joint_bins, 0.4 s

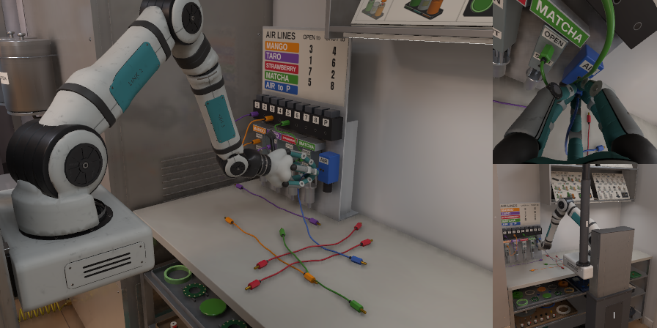R joints -23 48 107 38 -53 90, 756 155 168, 95 -14 -28, -22 -94 -27, 10, tips 0 -8 147, 16 -4 150, 9 15 151, -6 11 148, -9 -1 148. Torso joints 764. Base. Camera -85 -710 594, 55 77 -32, 81 -58 0

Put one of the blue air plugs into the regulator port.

130 131 124 126 129 128 0 128 128 128 128 128 128 128 128 128 128 128 128 128 128 128 128 128 128 128
